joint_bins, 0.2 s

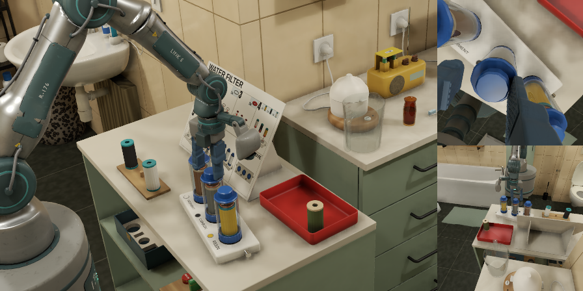R joints -25 34 110 0 36 164, 498 215 959, 0 0 -100, 65 -76 0, 54. Torso joints 245. Base. Camera 394 -1164 1838, 7 86 -50, 99 -14 -10

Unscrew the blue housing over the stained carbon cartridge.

128 128 128 128 128 128 41 128 128 128 128
